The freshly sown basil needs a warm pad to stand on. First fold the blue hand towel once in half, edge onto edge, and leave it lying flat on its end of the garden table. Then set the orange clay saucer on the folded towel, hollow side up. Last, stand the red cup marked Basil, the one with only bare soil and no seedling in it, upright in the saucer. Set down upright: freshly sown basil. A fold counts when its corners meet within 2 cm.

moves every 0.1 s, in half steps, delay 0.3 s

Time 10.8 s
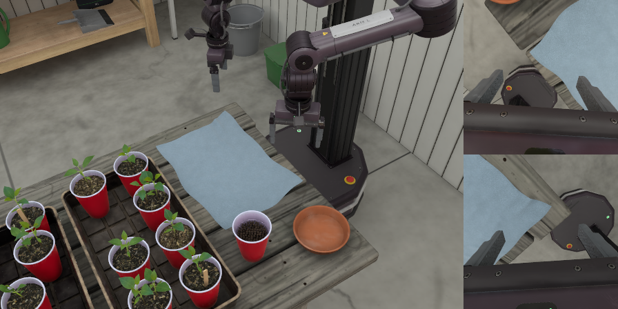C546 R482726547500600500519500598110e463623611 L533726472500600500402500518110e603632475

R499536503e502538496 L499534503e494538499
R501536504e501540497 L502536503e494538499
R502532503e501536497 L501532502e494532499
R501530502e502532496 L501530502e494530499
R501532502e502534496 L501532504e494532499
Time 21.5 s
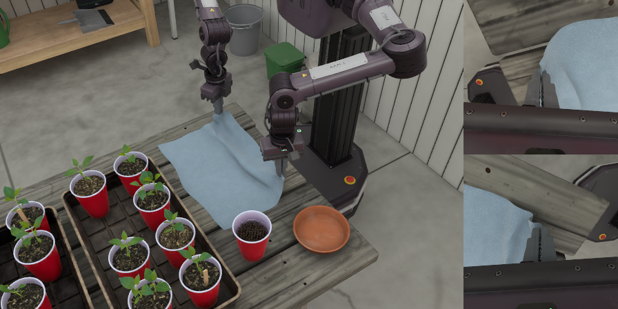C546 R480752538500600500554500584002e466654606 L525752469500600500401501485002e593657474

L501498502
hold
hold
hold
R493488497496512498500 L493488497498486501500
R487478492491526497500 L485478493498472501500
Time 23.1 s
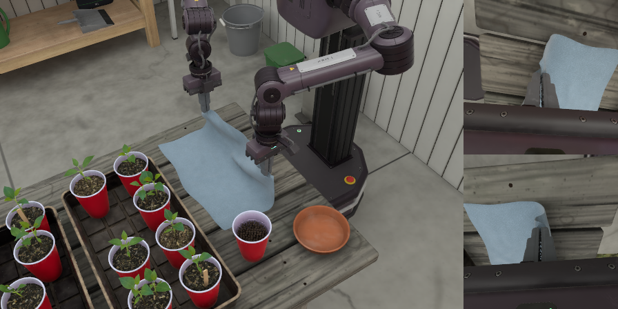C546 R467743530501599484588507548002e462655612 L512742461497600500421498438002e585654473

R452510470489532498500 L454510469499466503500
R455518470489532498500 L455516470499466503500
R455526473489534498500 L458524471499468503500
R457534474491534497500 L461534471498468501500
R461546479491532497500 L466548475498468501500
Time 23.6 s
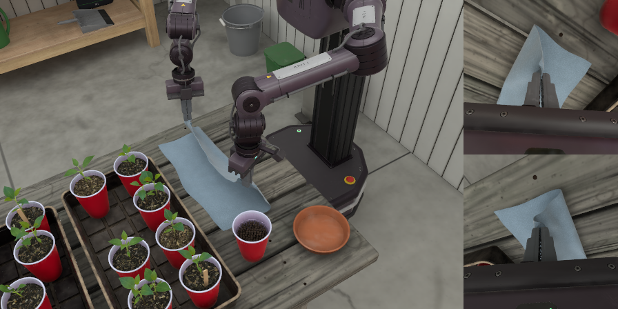C546 R454744521498597476598507517002e463658610 L498744452496600499445497416002e571654475

R466556482489530498500 L471556479499468503500
R475556488490526500500 L479554483499474503500
R484546494494520499500 L486544490499480503500
R493526500497512499500 L496524498498488501500
R501506502497504499500 L501506502
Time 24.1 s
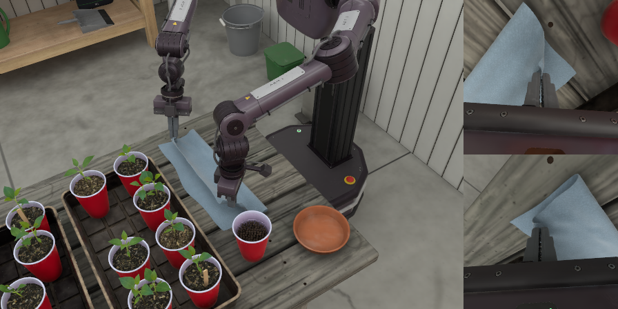C546 R442757514492595469599504487002e466668606 L488756444495600498473497404002e555662479

hold
hold
hold
hold
hold
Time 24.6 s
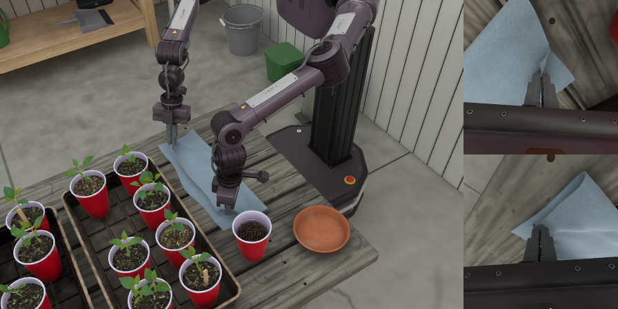C546 R441761513490594467598503480002e467673605 L486761443494600497480496402002e551667481

R501498504500500500512 L503498505500500500510
hold
hold
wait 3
R502488503 L501486502
R501472504 L501468502
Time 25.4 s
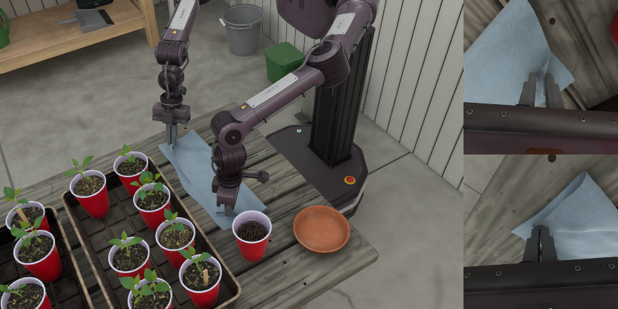C546 R441762513490594467598503480009e467673605 L487762443494600497480496402012e551667481

R508464502 L504462512e503478498
R528470498 L508472533
R544484496 L511486548
R551496493e506498488 L513498554
R545510495 L510510546
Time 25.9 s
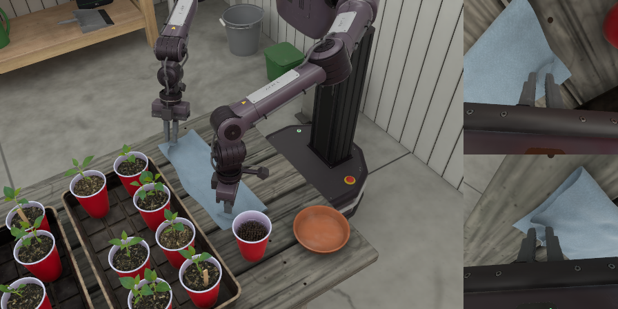C546 R441758513490594467598503480014e466671606 L486758443494600497480496402012e553663480

R529520497 L506522530
R517528500 L503530518
R507530503 L501532509
R502522503 L501524504
R501510502
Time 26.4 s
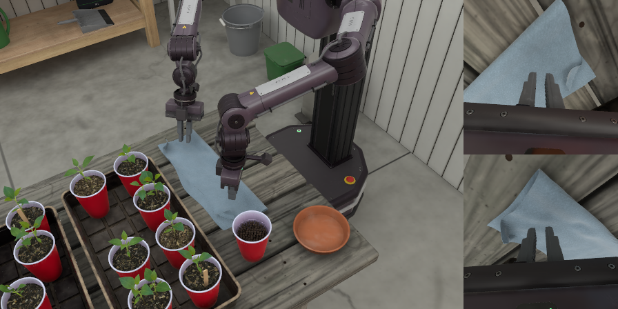C546 R452758511490594467598503480014e467671605 L489758455494600497480496402012e560663477

L501500502
hold
L502498503
L502500503
L501504502
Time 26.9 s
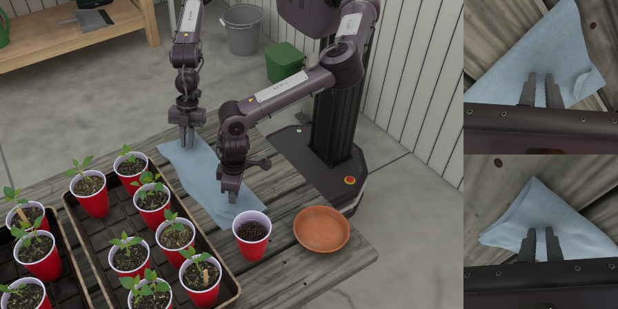C546 R453763510490594467598503480014e468674604 L489763455494600497480496402012e559666478

L501506502
L502506503
L501508502
L501506502
hold
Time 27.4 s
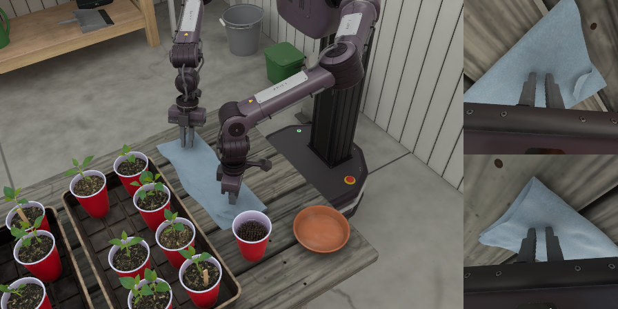C546 R453763510490594467598503480014e468674604 L489764455494600497480496402012e559666478

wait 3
L502504503
L502504499498500501516
L499504491
L497502485500500500532
L499502484
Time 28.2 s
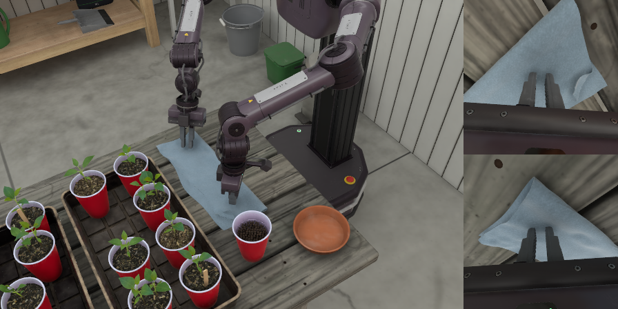C546 R453763510490594467598503480014e468674604 L489764455495600498480496402012e559666478

L499502484498500501540
L499504484498500501538
L500504486500500500540
R501498504 L499504488499500498500
L498504487497500499527
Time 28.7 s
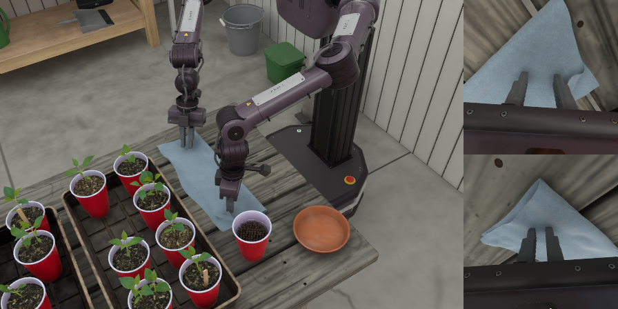C546 R453763510490594467598503480014e468674604 L488764451494600498480496402044e557666479

L498504487
L500504486498500501517
L499504481
L499504488
hold
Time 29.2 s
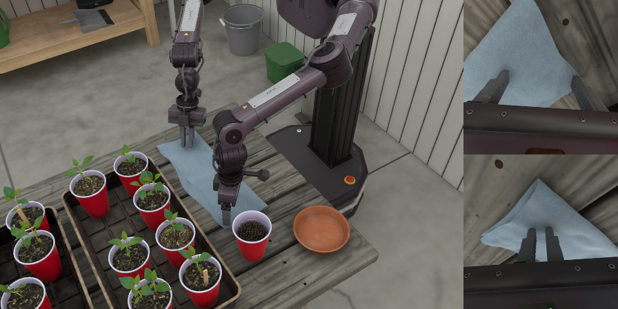C546 R453763511490594467598503480014e468674604 L487764446494600498480497402099e553667480

hold
hold
R508470502 L505476507
R512442504500502500500 L509450513
R508428529500508500500 L533436516501492502500
R501430558501514497500e465466548 L563444517504484502500
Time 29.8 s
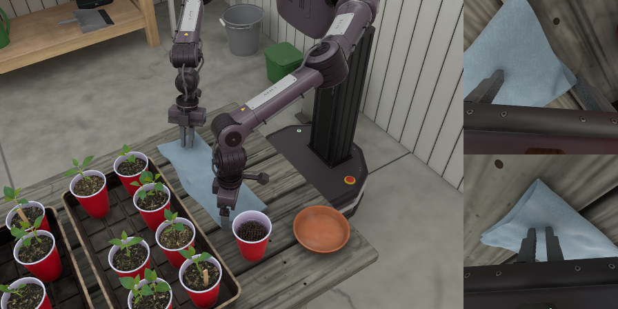C546 R453763511490594467598503480014e468674604 L487764444494600499480497402108e551668482

R490442580502518496500e463470562 L587466513507476503500
R482456593504522495500e466478570 L598486508508472502500
R475464598504524495500 L602496502509470503500
R475466598504526495500 L602496502509470503500
R476464599504526495500 L604496503509470503500
